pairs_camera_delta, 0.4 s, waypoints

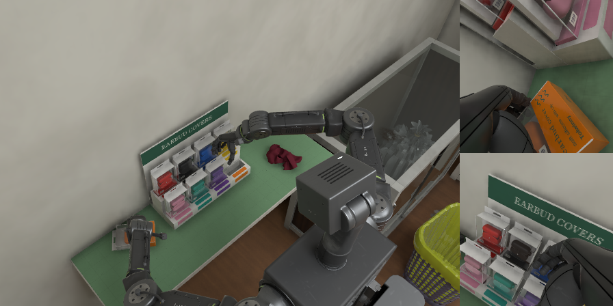R -26 13 1420, -23 83 51, -72 -50 48, 55, tips 12 5 104, 18 73 105, 3 73 105, -11 74 102, -23 75 92. L -322 288 1494, -22 66 72, 17 75 -64, 81, tips 13 11 103, 17 -89 104, 3 -84 105, -11 -84 102, -23 -82 89. Base. Camera 2207, 3 -65 -76

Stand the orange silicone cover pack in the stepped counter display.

R: position x=+0 y=+0 z=+1 rotation rx=+0.2 ry=+0.3 rz=+0.0 grip=+1 thumb thumb_x=+0 thumb_y=+0 thumb_z=+0 index index_x=+0 index_y=+0 index_z=+0 middle middle_x=+0 middle_y=+0 middle_z=+0 ring ring_x=+0 ring_y=+0 ring_z=+0 little little_x=+0 little_y=+0 little_z=+0 | L: position x=+6 y=-17 z=-25 rotation rx=+1.2 ry=-0.5 rz=+3.7 grip=-10 thumb thumb_x=-1 thumb_y=-20 thumb_z=+3 index index_x=+0 index_y=+13 index_z=+3 middle middle_x=+0 middle_y=+10 middle_z=+0 ring ring_x=+0 ring_y=+6 ring_z=+1 little little_x=+0 little_y=-1 little_z=+0
